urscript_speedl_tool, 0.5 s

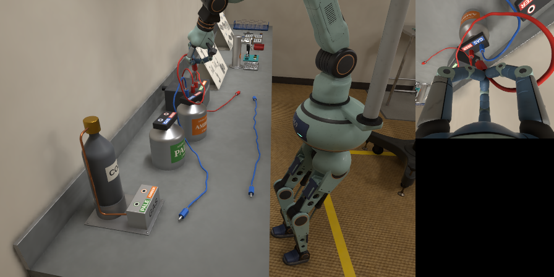R -51 337 1080, -28 92 29, -96 -28 -3, 5, tips 0 -8 129, 11 4 132, -10 5 132. Base. Camera 1516, 0 53 85, 100 -1 0

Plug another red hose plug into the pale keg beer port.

speedl(in_tool([0.219, 0.125, 0.099, 0.09, 0.19, 0.28]), a=5)
rq_move(255)
set_thumb([0.000, 0.000, 0.000])
set_index([0.000, 0.000, 0.000])
set_middle([0.000, 0.000, 0.000])
set_base([0.000, 0.000, 0.000])
